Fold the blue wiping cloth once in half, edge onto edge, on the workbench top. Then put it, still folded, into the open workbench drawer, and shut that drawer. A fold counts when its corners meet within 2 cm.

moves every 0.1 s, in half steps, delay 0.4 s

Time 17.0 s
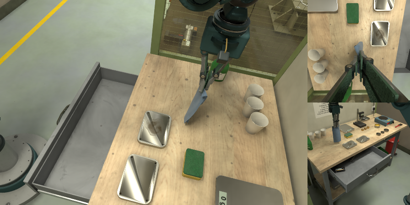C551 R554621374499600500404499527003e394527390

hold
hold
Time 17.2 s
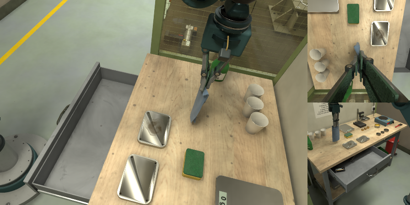C551 R554621374500600500404500527003e394526390

hold
R483500495500508500500
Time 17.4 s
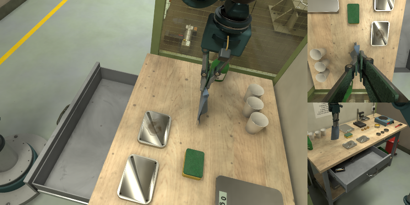C551 R554621374500600500404500527003e394526390

R461502490500518500500
R435500486500532500500
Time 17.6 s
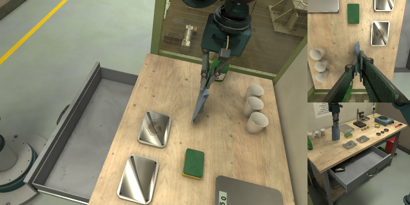C551 R554621374500600500404500527003e394526390

R414502480500542500500
R397498476500548502500
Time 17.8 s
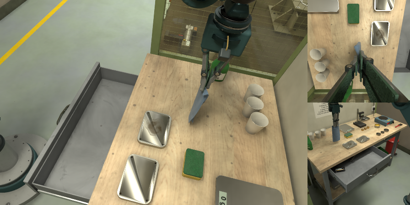C551 R553621374500600500404500528003e393525390

R393496475501550504500
R393496475501550506500
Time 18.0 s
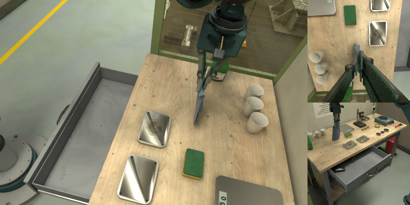C551 R548621373501600500407501536003e386519390

R391496471501552506500
R393496471501552504500
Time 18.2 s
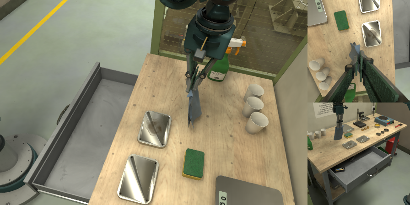C551 R537622371502600500415502552003e376510389

R395498475501550504500
R394498477499550506500
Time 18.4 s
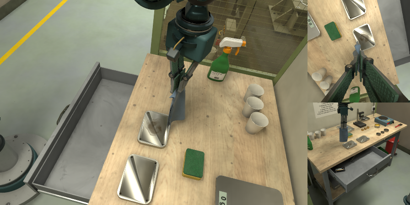C551 R528621369503600500423502564003e371507389

R394498477499552506500
R390504477499550506500
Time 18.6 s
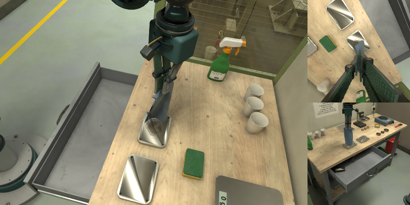C551 R513621365502600500442501581003e357498389

R387514474501546504500
R387528474501540504500
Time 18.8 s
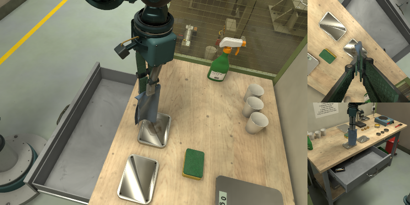C551 R504621363503600501454501589003e352495389

R388538478499536504500
R394548481499532506500
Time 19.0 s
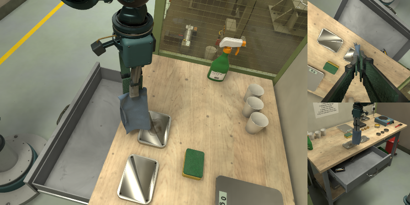C551 R489621360502600500478501597003e338489390

R401556488499528506500
R421570498499522506500
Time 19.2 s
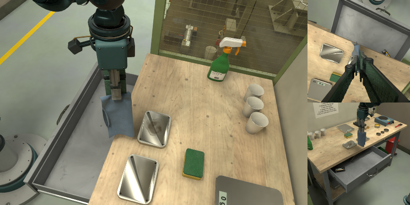C551 R479623358502600500491500600003e333488390

R444582509499516504500
R474590522499510504500
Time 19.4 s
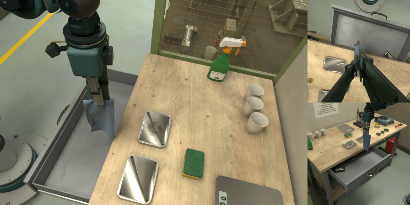C551 R463628355502600500508500600003e321484391

R499590534497504506500
R511584544495500505500
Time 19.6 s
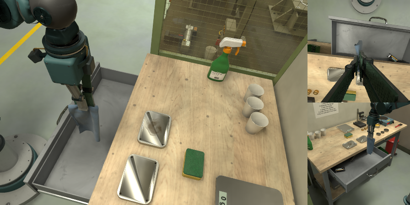C551 R455633354502600500516500599003e318484391

R514576553493500505500
R515568559491500503500
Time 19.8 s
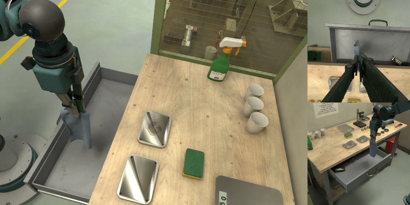C551 R447645356502600500523500597003e321484391

R515564561489500504500
R514558563487500504500
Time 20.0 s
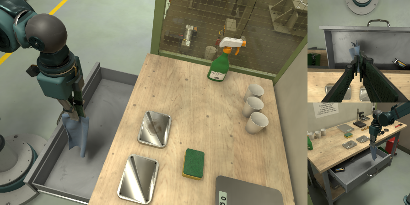C551 R448656360500600498524502597003e329486391

R516556565487500504500
R516554565489500504500
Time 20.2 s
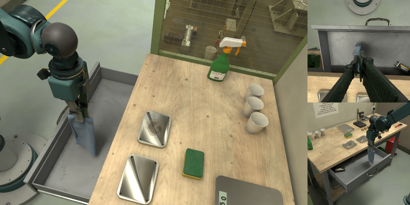C551 R450664366499600494524506597003e336489392

R516554563489500504500
R515552559489500502500
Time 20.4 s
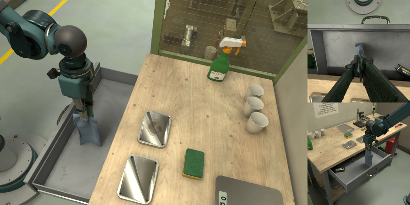C551 R451669371498599490524510597003e340490393

R514550555491500503500
R514550555491500505500
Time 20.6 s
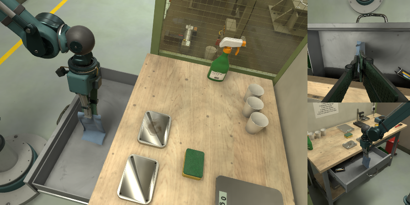C551 R453677381496598483524518596003e351494399

R516550555491500505500
R516550555493502503500
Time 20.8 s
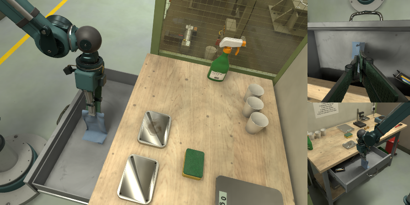C551 R455684387495597477523523594003e358498403

R516546553496502501500
R513540549
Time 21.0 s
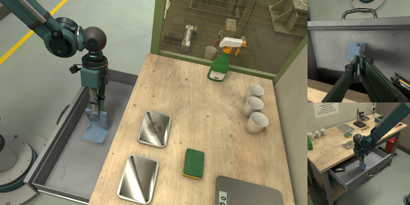C551 R456688392494596474523526594003e361500405

R508536542504500501500
R509532536511500498500
